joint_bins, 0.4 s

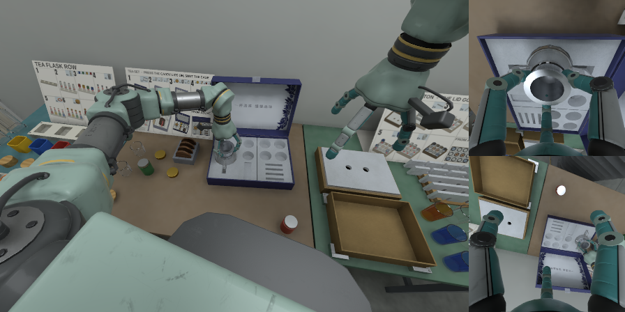R joints 107 29 -83 106 -115 125 126, 441 -105 411, 0 0 -100, 0 100 0, 142, tips 0 -82 147, 71 41 147, -71 41 147. L joints 73 39 -89 82 -125 92 63, 538 243 97, -5 -7 -100, 67 74 -9, 50, tips 0 35 146, 28 -17 146, -28 -17 146. Torso joints 462. Base. Head 22 52. Camera 97 29 690, 56 23 -80, 37 -93 0

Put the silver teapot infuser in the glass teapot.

128 128 128 128 128 128 128 255 128 128 128 128 128 128 128 128 128 127 128 128 128 128 127 128 93 128 133 129 135 125 129 121 124 130 128 128 128 128 128 128
